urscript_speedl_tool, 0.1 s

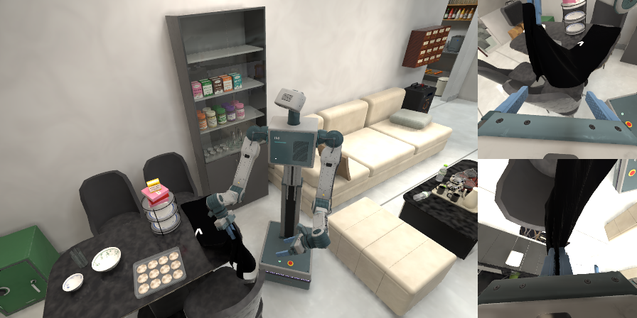R -104 1015 824, 40 83 -39, 51 15 85, 7. L 141 1063 775, -79 56 23, 45 29 85, 110. Camera 2162, -4 55 83, 100 8 0

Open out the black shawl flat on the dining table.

speedl(in_tool([0.000, 0.000, 0.000, 0.00, 0.00, 0.00]), a=5) # right
rq_move(245) # right
speedl(in_tool([0.000, 0.000, 0.000, 0.00, 0.00, 0.00]), a=5) # left
rq_move(0) # left
